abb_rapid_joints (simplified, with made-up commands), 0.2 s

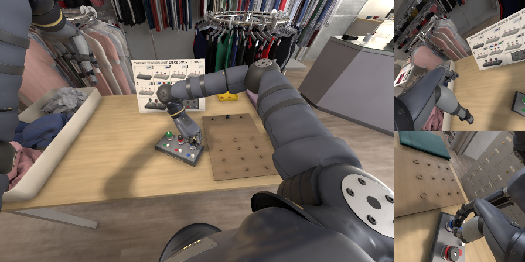R joints 98 31 -110 91 118 -104 -143, 446 -190 89, 0 0 -100, -94 -34 0, 18, tips 15 29 124, 24 63 125, 6 63 124, -10 42 56, -22 41 51. L joints 89 6 -41 79 39 -115 43, 609 48 377, 0 0 -100, -100 0 0, 96, tips 15 12 123, 21 -106 124, 4 -106 125, -13 -107 122, -28 -104 102. Torso joints 656. Base. Camera 120 -37 546, 59 -32 -74, -47 -88 0
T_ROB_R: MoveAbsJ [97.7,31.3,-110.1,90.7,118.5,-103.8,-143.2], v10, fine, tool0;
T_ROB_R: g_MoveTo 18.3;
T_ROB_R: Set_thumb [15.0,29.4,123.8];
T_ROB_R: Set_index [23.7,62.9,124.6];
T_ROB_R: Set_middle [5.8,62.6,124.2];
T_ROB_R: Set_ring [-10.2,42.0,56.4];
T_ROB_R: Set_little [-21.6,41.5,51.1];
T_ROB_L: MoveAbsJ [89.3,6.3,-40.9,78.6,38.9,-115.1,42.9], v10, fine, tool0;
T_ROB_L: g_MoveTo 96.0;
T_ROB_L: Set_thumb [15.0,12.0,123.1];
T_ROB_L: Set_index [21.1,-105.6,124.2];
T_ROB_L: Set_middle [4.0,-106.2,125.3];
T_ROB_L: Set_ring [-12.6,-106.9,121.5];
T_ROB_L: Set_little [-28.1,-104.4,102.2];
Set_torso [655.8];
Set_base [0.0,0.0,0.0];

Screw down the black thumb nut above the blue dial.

T_ROB_R: MoveAbsJ [96.7,33.8,-109.0,89.4,122.1,-101.1,-134.7], v50, fine, tool0;
T_ROB_R: g_MoveTo 3.6;
T_ROB_R: Set_thumb [17.0,43.4,119.8];
T_ROB_R: Set_index [22.7,57.8,123.6];
T_ROB_R: Set_middle [5.8,58.7,123.3];
T_ROB_R: Set_ring [-10.6,42.3,56.2];
T_ROB_R: Set_little [-21.0,41.2,51.2];
T_ROB_L: MoveAbsJ [89.4,6.2,-40.9,78.5,38.9,-115.1,42.9], v10, fine, tool0;
